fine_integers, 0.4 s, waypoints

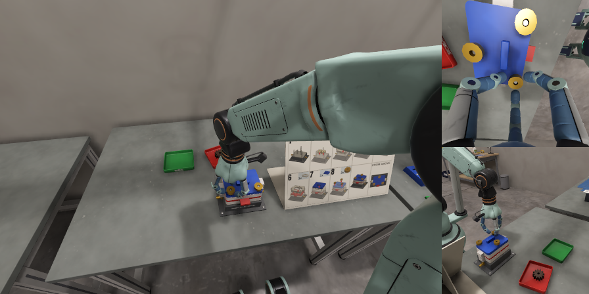R 348 75 129, -1 -1 -100, -88 48 1, 35, tips 0 -26 146, 22 12 147, -22 12 147. Base. Camera 56 188 619, 69 -19 -70, -27 -96 0
34779,7488,12931,15917,-26931,-21,3478,0,-2582,14633,2191,1247,14695,-2182,1249,14676,0,0,0

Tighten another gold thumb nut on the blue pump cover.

34778,7477,12521,17336,-26105,-79,3482,0,-2528,14630,2182,1236,14700,-2172,1269,14668,11,0,0
